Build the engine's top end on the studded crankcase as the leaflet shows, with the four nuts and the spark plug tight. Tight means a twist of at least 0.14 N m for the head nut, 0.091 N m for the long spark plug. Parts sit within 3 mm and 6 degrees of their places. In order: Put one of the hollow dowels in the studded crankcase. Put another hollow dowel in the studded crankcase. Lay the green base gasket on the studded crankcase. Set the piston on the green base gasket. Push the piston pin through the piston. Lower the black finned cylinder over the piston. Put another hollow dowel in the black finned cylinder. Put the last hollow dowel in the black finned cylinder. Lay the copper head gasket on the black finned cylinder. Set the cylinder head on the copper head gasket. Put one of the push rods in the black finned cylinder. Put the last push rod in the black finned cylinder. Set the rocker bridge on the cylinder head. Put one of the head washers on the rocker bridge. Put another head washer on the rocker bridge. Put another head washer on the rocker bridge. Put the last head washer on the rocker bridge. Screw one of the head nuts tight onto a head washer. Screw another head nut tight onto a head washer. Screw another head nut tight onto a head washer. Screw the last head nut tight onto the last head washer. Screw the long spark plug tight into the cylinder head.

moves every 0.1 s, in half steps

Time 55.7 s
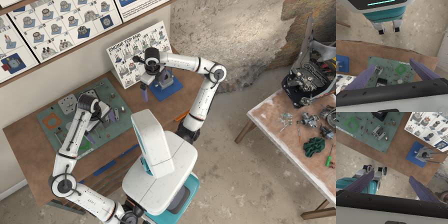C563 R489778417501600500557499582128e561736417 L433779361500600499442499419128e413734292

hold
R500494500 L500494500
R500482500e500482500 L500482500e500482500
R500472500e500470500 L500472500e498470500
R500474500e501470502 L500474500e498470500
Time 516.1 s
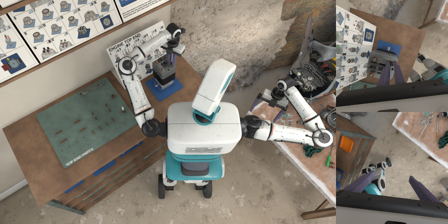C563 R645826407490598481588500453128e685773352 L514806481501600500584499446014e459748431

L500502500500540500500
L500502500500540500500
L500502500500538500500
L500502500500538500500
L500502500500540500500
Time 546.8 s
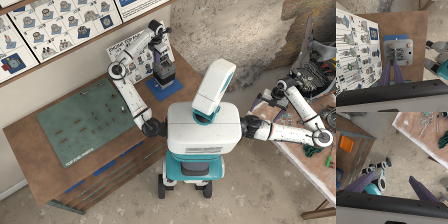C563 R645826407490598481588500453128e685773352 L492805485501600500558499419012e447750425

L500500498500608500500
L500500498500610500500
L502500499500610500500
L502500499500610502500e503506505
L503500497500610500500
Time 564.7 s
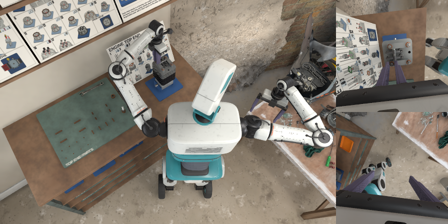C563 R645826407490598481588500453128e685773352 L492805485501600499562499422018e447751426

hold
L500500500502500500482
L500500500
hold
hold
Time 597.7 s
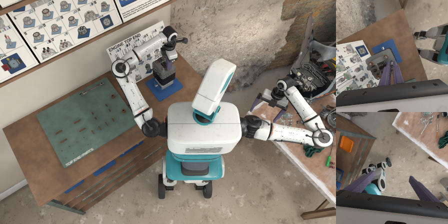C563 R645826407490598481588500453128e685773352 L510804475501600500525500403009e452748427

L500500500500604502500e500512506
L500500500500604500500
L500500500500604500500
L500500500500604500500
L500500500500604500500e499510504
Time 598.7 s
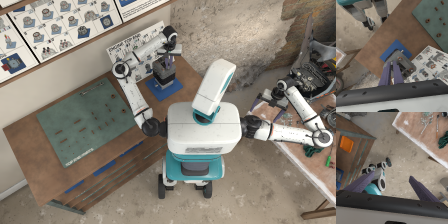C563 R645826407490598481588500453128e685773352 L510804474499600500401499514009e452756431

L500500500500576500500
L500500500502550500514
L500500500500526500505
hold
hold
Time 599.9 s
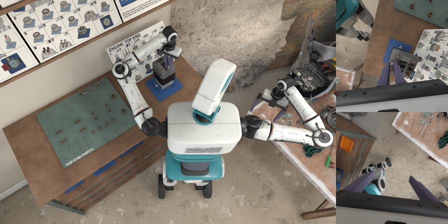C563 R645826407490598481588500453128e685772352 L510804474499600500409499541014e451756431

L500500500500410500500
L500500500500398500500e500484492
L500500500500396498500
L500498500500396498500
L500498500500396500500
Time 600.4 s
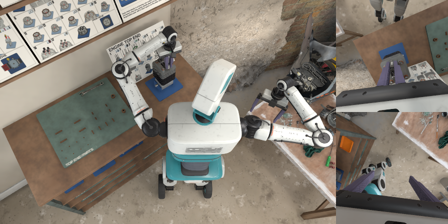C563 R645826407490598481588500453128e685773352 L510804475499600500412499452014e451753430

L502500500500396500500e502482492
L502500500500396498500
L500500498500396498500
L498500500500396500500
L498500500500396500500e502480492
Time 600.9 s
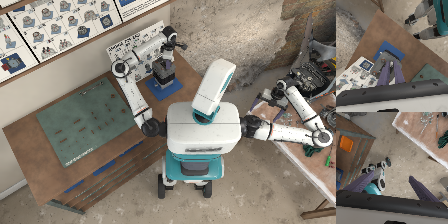C563 R645826407490598481588500453128e685773352 L510804475500600500491500400014e452749428

L500500500500396498500
L500500500500396498500
L500500500500396498500
L500500500500396500500e506480491
L500500500500396500500
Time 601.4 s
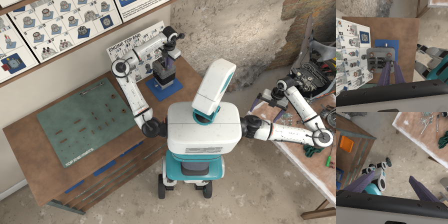C563 R645826407490598481588500453128e685772352 L509805475501600500578499437014e452744426

L502498500500396498500
L500500500500396498500e507478489
L500500500500396500500
L500500500500396500500
L502500500500396500500
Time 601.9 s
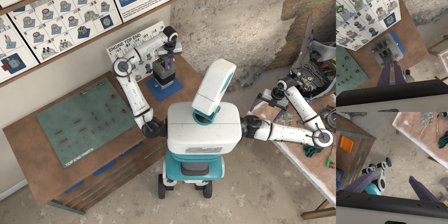C563 R645826407490598481588500453128e685773352 L509804474501600502595499530014e454739423

L500500500500396500500
L500500500500396498500e512476486
L500500500500396498500
L500498500500396500500
L500500500500402500500
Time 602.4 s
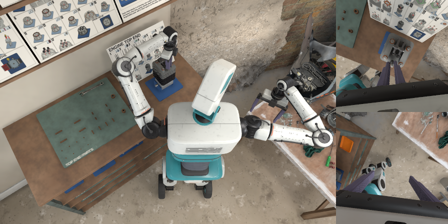C563 R645826407490598481588500453128e685773352 L510804474500600502528498596014e457733420

L500500500500424500500
L500500500500450500500
L500500502500476500500
L500500500
hold
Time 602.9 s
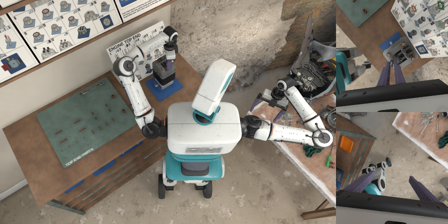C563 R645826407490598481588500453128e685773352 L510805474499600502487498599014e459731419

L500500500500500500486
L500500500
hold
hold
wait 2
L500500500500502500500
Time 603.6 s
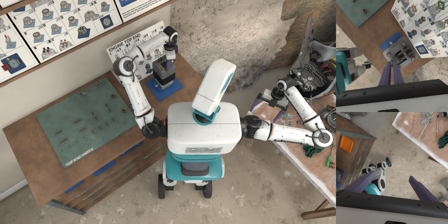C563 R645826407490598481588500453128e685773352 L510805474499600502487498599009e459731419

L500500500500516500500
L500500500500536500500
L500500500500566500500
L500500500500590500500e487516509
L500500500500602500500
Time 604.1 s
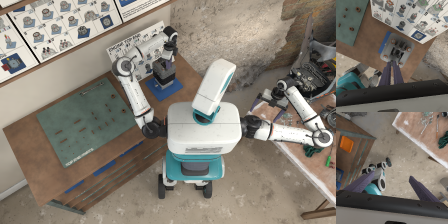C563 R645826407490598481588500453128e685773352 L510805474500600502542498591009e457734421

L500500500500604500500
L500500500500604500500
L500500500500604500500
L500500500500604500500e494516509
L500500500500604500500
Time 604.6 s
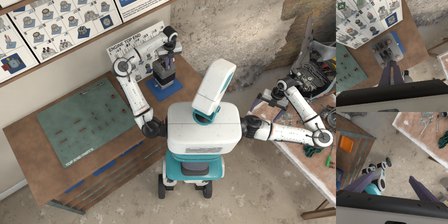C563 R645826407490598481588500453128e685772352 L509805474501600501599499515009e454740424

L500500500500604500500
L500500500500604500500
L500500500500604500500
L500500500500604500500e497514505
L500500500500604500500
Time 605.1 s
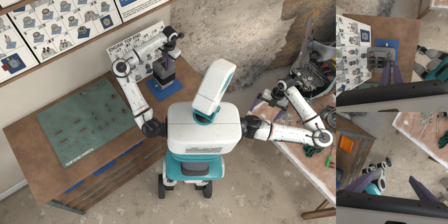C563 R645826407490598481588500453128e685773352 L509805475501600500568499426009e453745426

L500500500502604500500
L500500500500604500500
L500498500500604500500
L500500500500604500500e499510506
L500500500500604500500
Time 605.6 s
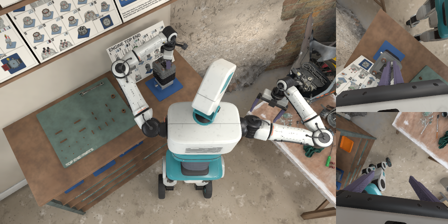C563 R645826407490598481588500453128e685773352 L510805475500600499476499403009e451749428

L500500500500604500500
L500498498500604500500
L500498498502604500500
L500500498501604502500e501510504
L500500498500604502500
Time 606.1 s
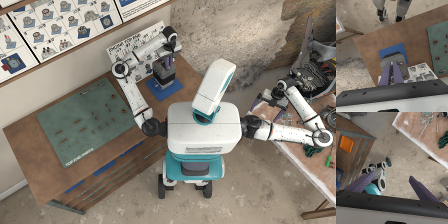C563 R645826407490598481588500453128e685773352 L510805475499600500406499466009e451754430

L500500498500604500500
L499500498500604500500
L499498498500600502500e501508504
L499500498500578502500
L498500500500550500514
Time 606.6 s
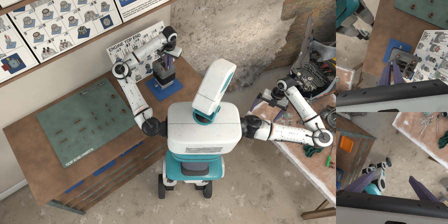C563 R645826407490598481588500453128e685773352 L510805474499600501412499547009e451757431

L498500500500524500505
hold
hold
hold
hold
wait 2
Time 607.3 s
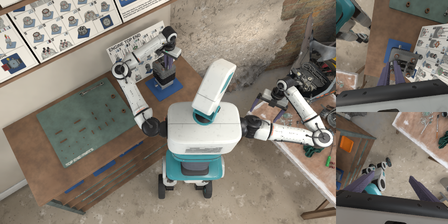C563 R645826407490598481588500453128e685772352 L510805474499600501415499553014e451757431

L502500499500484500500
L502500499500464500500
L500500500500436500500
L500500500500412500500e501484494
L500498500500400500500
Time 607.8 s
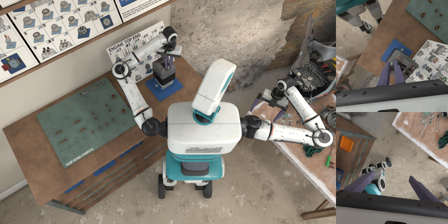C563 R645826407490598481588500453128e685773352 L510805474499600500401499510014e451755431

L500498500500398498500
L500500500500398498500
L500500502500398498500e501484494
L502500500500400498500
L500500498498400500500
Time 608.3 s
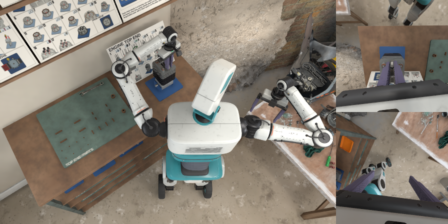C563 R645826407490598481588500453128e685773352 L510805475500600500434500425014e451752429

L500502500498398500500
L500500500500398498500e502482492
L500498500500400498500
L500498500500400500500
L500500500500398500500
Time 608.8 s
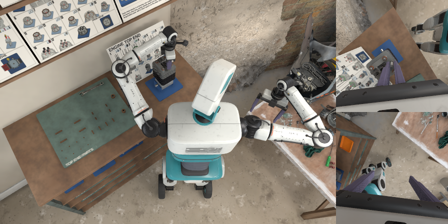C563 R645826407490598481588500453128e685773352 L510805475501600499524499403014e452748427

L500500500500398500500e502480490
L500500500500400498500
L500500500500400500500
L500500500500398500500
L500500502500398500500e507478489
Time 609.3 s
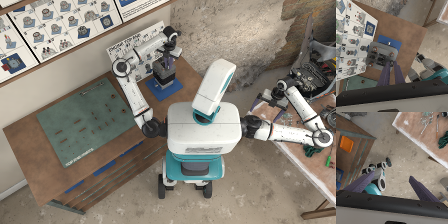C563 R645826407490598481588500453128e685773352 L509805475501600500593499464014e453743425

L500498500500400500500
L502498500500400500500
L500500500500398500500
L500500502502402500500
L500500500500426500500
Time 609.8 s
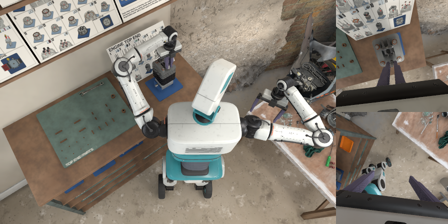C563 R645826407490598481588500453128e685773352 L509805474500600501584499554014e455738423

L500500500500452498500
L500500500500476498500
L499500498500492500500
hold
L500500500500500500486
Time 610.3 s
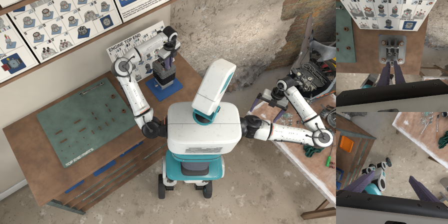C563 R645826407490598481588500453128e685773352 L509804474501600502569498572014e455737422

hold
hold
hold
hold
hold
L500500500500504500500e505494497
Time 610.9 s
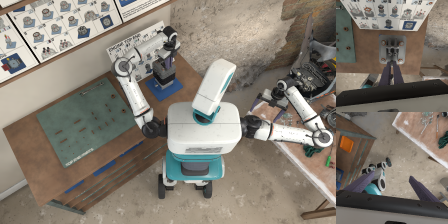C563 R645826407490598481588500453128e685773352 L509804474501600502570498572009e455737422

L500502500500518502500
L500502500500536502500
L498502500500564500500
L500502500500588500500
L500502500500598500500
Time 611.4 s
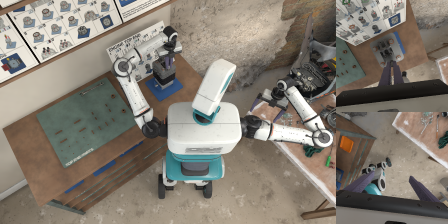C563 R645826407490598481588500453128e685773352 L509805474501600501597499524009e454739423

L500502500500600500500
L500502500500602500500e492516506
L500502500500602500500
L500502500500602500500
L500502500500602500500
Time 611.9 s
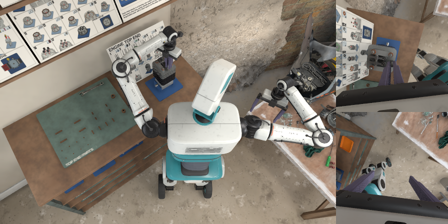C563 R645826407490598481588500453128e685773352 L509805475501600500576499435009e453745426

L500502500500600500500
L500502500500600500500e497512505
L500502500500602500500
L500502500500602500500
L500502500500602500500
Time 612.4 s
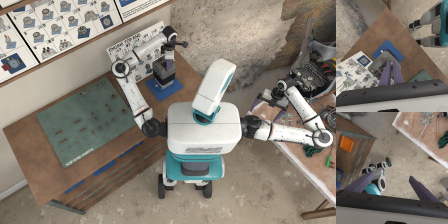C563 R645826407490598481588500453128e685773352 L510805475501600499491499400009e452749428

L500502500502600500500
L500502500501600502500e499510504
L500502500500602502500
L500502500500602502500
L500502500500602500500
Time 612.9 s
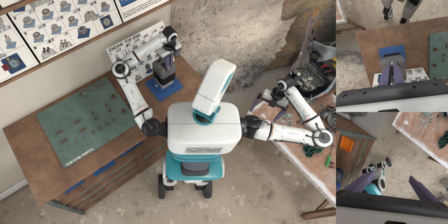C563 R645826407490598481588500453128e685773352 L510805475499600500413499450009e451753430

L500502500500602500500e499510504
L500502500500600500500
L500502500500600500500
L498502500500598502500
L499502498500576502500
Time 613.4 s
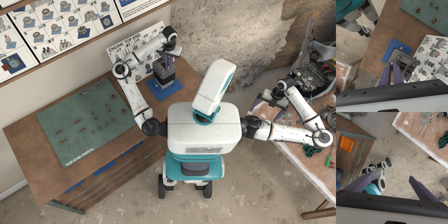C563 R645826407490598481588500453128e685773352 L510805474499600500408499539009e451757431

L499502498500548500514
L499502498500524500505
hold
hold
L501500502500500500500
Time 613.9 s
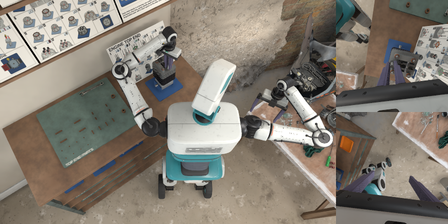C563 R645826407490598481588500453128e685773352 L510805474499600501415499553014e451758431

hold
hold
hold
L500500500500484500506
L500500500500462500500e497490495
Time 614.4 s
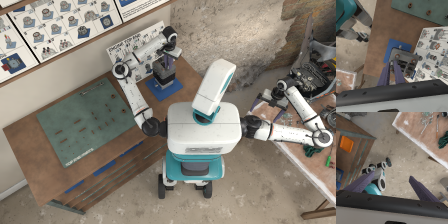C563 R645826407490598481588500453128e685773352 L510805474499600500411499546014e451758432

L500498500500430500500
L498498500500404500500
L500500500500394498500
L502500500500390498500e498484491
L502500500500390500500
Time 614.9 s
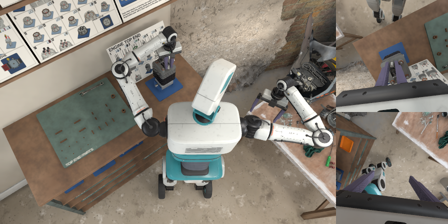C563 R645826407490598481588500453128e685772352 L510805475499600500410499457020e451754430

L500500500500390500500
L500500500500390498500
L500500500500390498500e500482492
L500500500500390500500
L500500498500396500500
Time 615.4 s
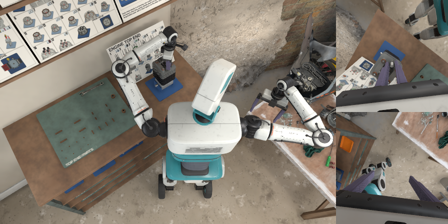C563 R645826407490598481588500453128e685772352 L510805475500600500491500400020e452750428

L500500500500420498500
L500502500500448498500
L498506500500474500500
L499512498
L500518500
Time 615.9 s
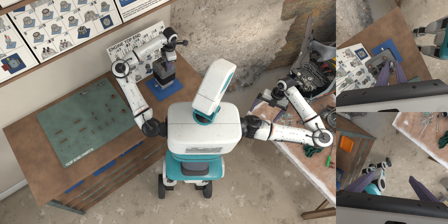C563 R645826407490598481588500453128e685772352 L510807475500600500524500403020e451749428

L500518502
L500516502
L500514500
L500510500e499498498
hold
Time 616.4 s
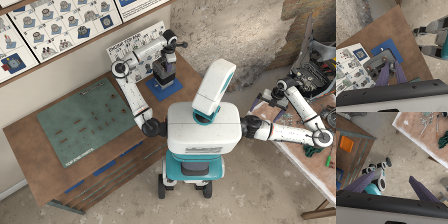C563 R645826407490598481588500453128e685772352 L509810475500600500524500403020e451750428

hold
L500500498500500500480
hold
L500500500
hold
hold
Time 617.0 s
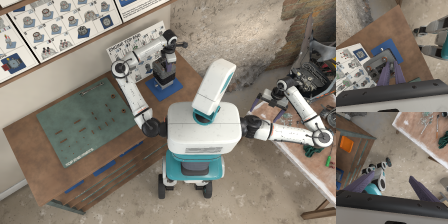C563 R645826407490598481588500453128e685773352 L510810475500600500524500403015e451750428

hold
L500500498500508500500
L500500498500516500500
L500500498498518500500
L500500498500520500500
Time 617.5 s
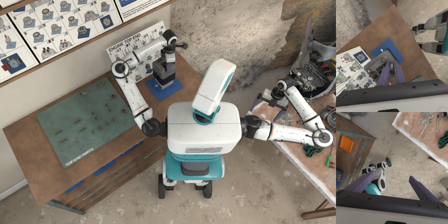C563 R645826407490598481588500453128e685773352 L510810475500600500513500401015e451750428

L500500498500520500500
L500500500498518500500
L500500500498518500500
L500500500500518500500
L500500500500518500500
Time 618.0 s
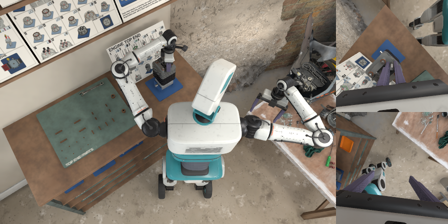C563 R645826407490598481588500453128e685773352 L510810475500600500496500400015e451751428

L500500500500518500500
L500500500500514500500
L500500500500510500500
L500500500500506500500
L500500500500498500500
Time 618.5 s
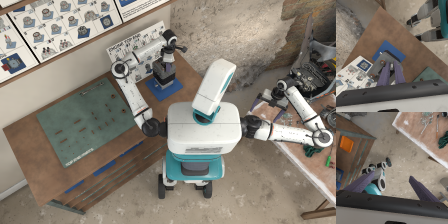C563 R645826407490598481588500453128e685773352 L510810475500600500487500401015e450752429

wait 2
L500500500500498500500
hold
L500500500500506500500
L500500500500520500500
L500500500500522500500
